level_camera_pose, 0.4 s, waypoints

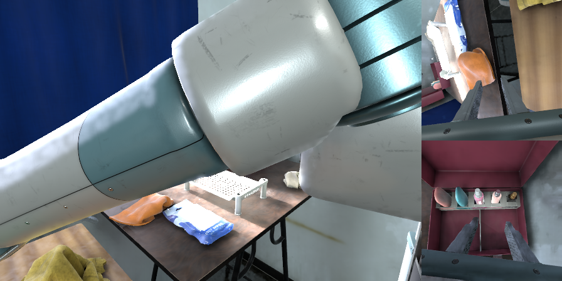R 243 297 1254, -24 91 34, 81 0 58, 60. L -330 406 664, 57 64 52, -48 77 -43, 43. Base. Camera 461, 0 27 96, 100 -1 0
R561574563476591534581500558060 L418602416557564552452577457043 B500500500

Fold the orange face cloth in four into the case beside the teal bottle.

R561574563475591534581500558060 L419604418557564552452577457040
